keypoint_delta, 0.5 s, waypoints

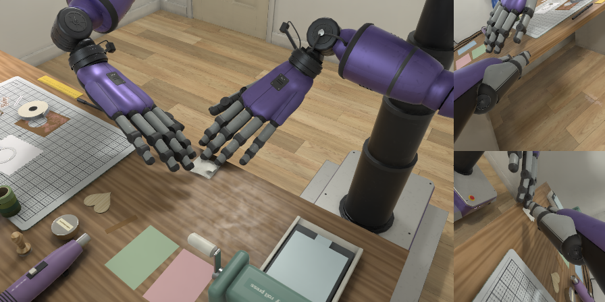R -248 677 739, -8 95 -30, 89 -7 -45, 52, tips 97 182 130, 47 251 169, 7 269 178, -31 253 170, -70 215 149. L 78 708 878, -15 97 18, 76 -1 65, 55, tips 97 -182 130, 47 -251 169, 8 -276 169, -31 -261 160, -69 -212 153. Camera 1438, 0 67 74, 100 -1 0

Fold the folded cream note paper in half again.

R500500500496500502504500498t500499500i500500500m500499500r500500500l501500500 L493517485509490511532504531t501500500m498518520r498518521l499497496
